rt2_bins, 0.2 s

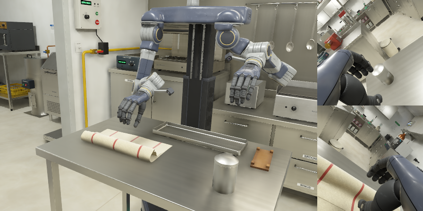R 540 11 92, 47 2 -88, 88 5 47, 49, tips 15 15 124, 21 79 125, 4 79 125, -12 79 121, -27 81 109. L 440 380 223, 34 0 -94, -94 0 -34, 49, tips 15 -14 124, 21 -79 125, 4 -79 126, -12 -80 122, -28 -81 109. Base. Camera 1314 612 448, -82 -51 -28, -53 85 3

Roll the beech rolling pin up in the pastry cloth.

0 128 128 128 128 128 128 125 128 128 128 128 128 128 128 128 128 128 128 128 128 128 128 127 128 128 128 128 128 124 128 128 128 128 128 128 128 128 128 128 128 128 128 128 128 128 128 128
